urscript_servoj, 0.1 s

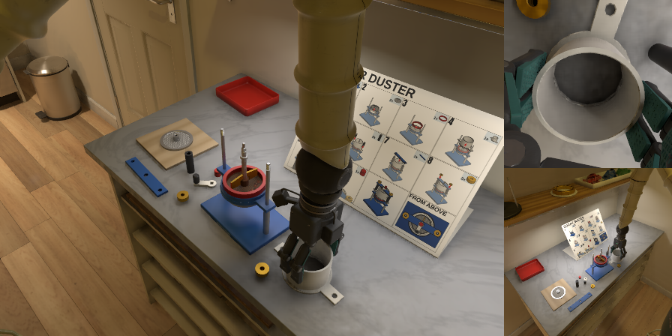R joints 140 36 -33 121 -20 -7 -87, 432 -603 51, 0 0 -100, 86 -51 0, 86. Torso joints 773. Base. Camera -46 -654 680, 72 25 -65, 33 -94 0
servoj([2.4505, 0.6363, -0.5689, 2.1182, -0.3502, -0.1286, -1.5190])
rq_move(60)
set_torso([0.773])
set_base([0.000, 0.000, 0.0000])

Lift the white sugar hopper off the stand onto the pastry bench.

servoj([2.4471, 0.6367, -0.5674, 2.1178, -0.3460, -0.1268, -1.5139])
rq_move(21)
set_base([0.000, 0.000, -0.0002])
